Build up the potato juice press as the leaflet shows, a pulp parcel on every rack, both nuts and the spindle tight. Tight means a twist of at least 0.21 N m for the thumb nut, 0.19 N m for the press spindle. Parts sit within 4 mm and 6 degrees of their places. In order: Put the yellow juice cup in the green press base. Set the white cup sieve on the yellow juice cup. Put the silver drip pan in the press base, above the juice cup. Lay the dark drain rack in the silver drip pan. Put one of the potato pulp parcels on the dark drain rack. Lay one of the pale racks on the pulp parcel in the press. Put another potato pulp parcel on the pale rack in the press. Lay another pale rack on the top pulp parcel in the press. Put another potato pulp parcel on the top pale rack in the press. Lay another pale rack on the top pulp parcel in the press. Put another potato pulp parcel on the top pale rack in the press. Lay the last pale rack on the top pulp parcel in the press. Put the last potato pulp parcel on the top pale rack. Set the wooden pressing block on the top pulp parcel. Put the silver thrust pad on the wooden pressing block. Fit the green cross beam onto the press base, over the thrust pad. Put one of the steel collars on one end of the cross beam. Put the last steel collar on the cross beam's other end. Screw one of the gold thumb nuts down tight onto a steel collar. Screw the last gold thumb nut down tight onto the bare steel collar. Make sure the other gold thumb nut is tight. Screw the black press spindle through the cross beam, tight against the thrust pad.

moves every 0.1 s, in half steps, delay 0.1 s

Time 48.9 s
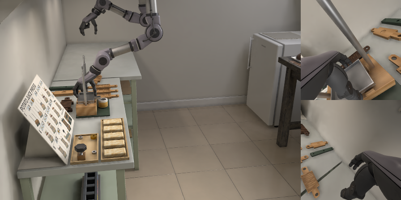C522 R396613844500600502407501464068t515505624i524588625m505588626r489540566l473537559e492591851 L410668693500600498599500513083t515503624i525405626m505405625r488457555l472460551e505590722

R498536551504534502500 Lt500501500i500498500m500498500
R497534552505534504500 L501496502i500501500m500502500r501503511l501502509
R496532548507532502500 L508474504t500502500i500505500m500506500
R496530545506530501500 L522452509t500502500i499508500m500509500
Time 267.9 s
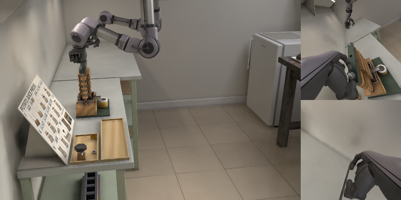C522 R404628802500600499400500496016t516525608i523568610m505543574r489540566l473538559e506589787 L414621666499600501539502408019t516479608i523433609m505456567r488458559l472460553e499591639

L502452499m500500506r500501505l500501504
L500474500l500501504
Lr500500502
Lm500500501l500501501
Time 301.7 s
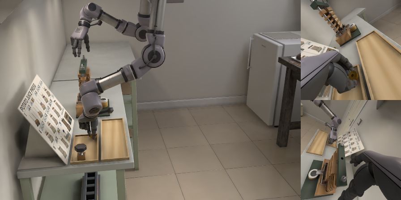C522 R408612711500600500463500407096t515490624i526603625m505604625r489540566l473537559e490591737 L433681599500600500539500408019t514470624i522434626m505438624r489460562l473462556e503590600

R534484575500490500500 L488412487500492500500t503479493m500509497r500499497l500500498
R534482579500490500500 L472410473500484500500t504476491i499515495m500510496r500499497l500499498
R537480582500490500500 L460414460502476499500t504473490i499516495m500511495l500499498
R532482569500492500500 L451422452502470499500t504472489i499517495m500512495r500499498l500499498
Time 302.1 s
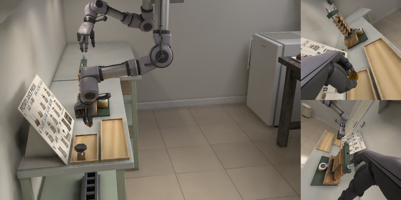C522 R415609727500600500469500405096t515490624i526603625m505604625r489540566l473537559e495582765 L429663596500600499546499411019t515470624i522434625m505438625r488459558l473462554e511590596

R523488550499494498500 L450424447500468500500l500499498
R514494529497496500500 L450424447500468500500t504473489m500511495r500499499
R505498514 L449424448501468502500t504474490r500499499l500499499
L449426448501470502500
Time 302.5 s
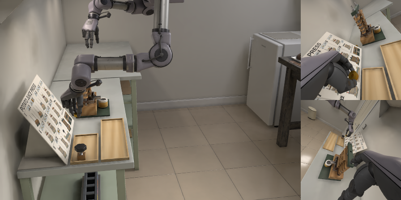C522 R420606736500600500473500404096t515490624i526603625m505604625r489540566l473537559e498562791 L419647585500600500565500424019t515470624i522434626m505438625r488458556l472461551e510587587

L452426449500470500500t504476491i499516494m500510495r500499500
R500500500 L450426450500470500500t504477492i499515495m500510496
L450426450500468500500m500509496
L450424447500468500500
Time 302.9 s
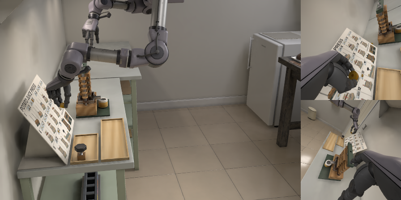C522 R419606736500600500473500404096t515490624i526603625m505604625r489540566l473537559e498561792 L408631574500600500580500441019t515470624i522434625m505438624r488457556l472460551e505584578

L452424449500470500500
L452424449498470501500
L451428452498470501500
L458436457500472500500
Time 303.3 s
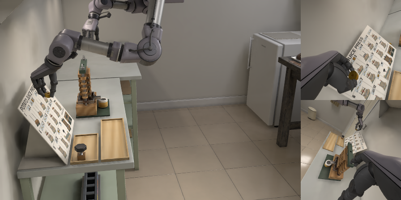C522 R419606736500600500473500404096t515490624i526603625m505604625r489540566l473537559e498561792 L398615563500600500592500460019t515470624i522434625m505438624r488457556l472460551e498579572

L468452467500480500500
L482470479500488500500
hold
hold
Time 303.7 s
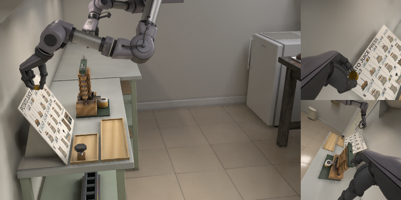C522 R419606736500600500473500404096t515490624i526603625m505604625r489540566l473537559e498561792 L392606557500600501596500473019t515470624i522434625m505438624r488457556l472460551e491576569

L500500503498500501500
hold
hold
B498498498
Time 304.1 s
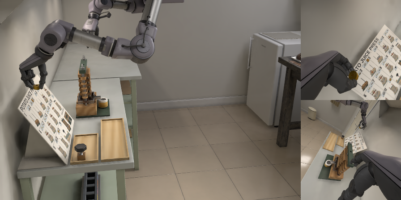C522 R419606736500600500473500404096t515490624i526603625m505604625r489540566l473537559e498561792 L392606558499600500596501473019t515470624i522434625m505438624r488457556l472460551e491576569

B493492493
B486484485
B477475477
B470467470
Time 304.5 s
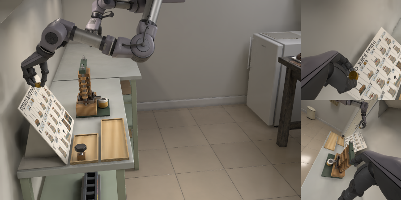C522 R424606743500600500470500404096t515490624i526603625m505604625r489540566l473537559e502561796 L392606565499600500595501470019t515470624i522434625m505438624r488457556l472460551e491576573

B464460464
L501502502 B459455459
B456453456
B454451454
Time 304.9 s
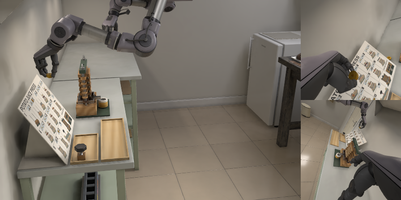C522 R447606771500600500460500408096t515490624i526603625m505604625r489540566l473537559e528561814 L395606598499600500592500460019t515470624i522434625m505438624r488457556l472460551e494576593

B453450453
B454451455
B456454457
B461459462
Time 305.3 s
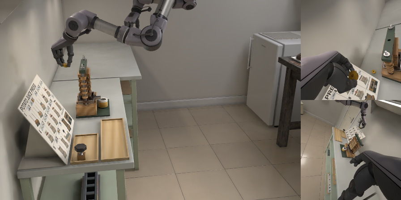C522 R478606802500600500448500414096t515490624i526603625m505604625r489540566l473537559e564561833 L404606637500600500586500448019t515470624i522434625m505438624r488457556l472460551e501576619

B467465467
B474471473
B482479481
B490488489
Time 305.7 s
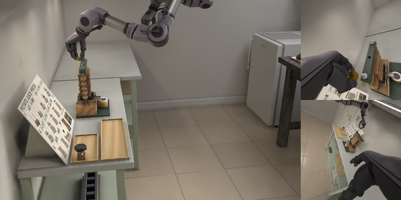C522 R502606820500600500441500419096t515490624i526603625m505604625r489540566l473537559e593561844 L413607663500600500580500441019t515470624i522434625m505438624r488457556l472460551e509576637

hold
hold
hold
hold
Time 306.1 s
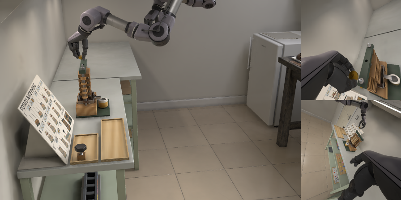C522 R504606822499600500440499420096t515490624i526603625m505604625r489540566l473537559e598561846 L414606665499600500580501440019t515470624i522434625m505438624r488457556l472460551e511576640

hold
hold
L500512500
L503526500
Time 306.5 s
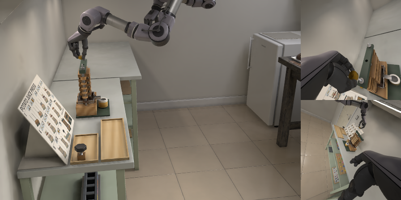C522 R505606822500600500440500420096t515490624i526603625m505604625r489540566l473537559e598561846 L414606665499600500580501440019t515470624i522434625m505438624r488457556l472460551e510576640

L504528502
L501522502502500499500t503476491i499516495m500508497
L500512500
hold
